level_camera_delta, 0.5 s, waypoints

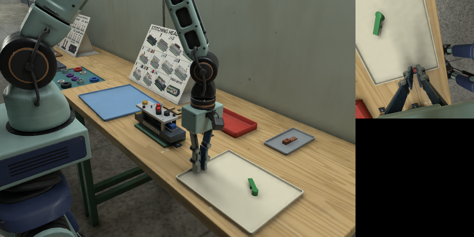R 66 494 705, 0 100 0, -79 0 -62, 12. Base. Camera 522, 0 45 90, 100 -1 0

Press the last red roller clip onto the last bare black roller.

R491425516500490499495 B500500500
